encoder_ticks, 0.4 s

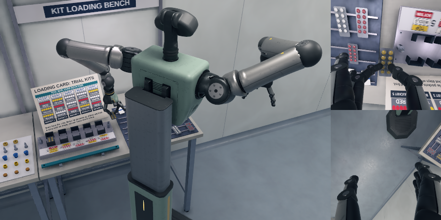R joints -28 128 32 129 -67 25 64, 411 -313 399, 0 0 -100, 0 100 0, 126, tips 0 -75 145, 23 74 147, 0 74 147, -23 74 147. L joints 75 111 -124 122 -44 -17 59, 172 506 104, 2 -2 -100, -85 53 -2, 10, tips 0 13 145, 23 -88 141, 0 -15 147, -23 -78 145. Torso joints 944. Base. Camera -956 -644 1312, 67 44 -60, 56 -83 1
1735,3508,2414,3515,1291,2328,2774,126,0,-75,145,23,74,147,0,74,147,-23,74,147,2905,3312,640,3433,1549,1853,2718,10,0,13,145,23,-88,141,0,-15,147,-23,-78,145,944,0,0,2048

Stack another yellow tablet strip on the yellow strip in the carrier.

1733,3509,2414,3513,1292,2327,2774,126,0,-75,145,23,74,147,0,74,147,-23,74,147,2856,3449,613,3378,1631,1941,2522,0,0,1,139,23,-83,143,0,7,137,-23,-78,145,944,0,0,2048
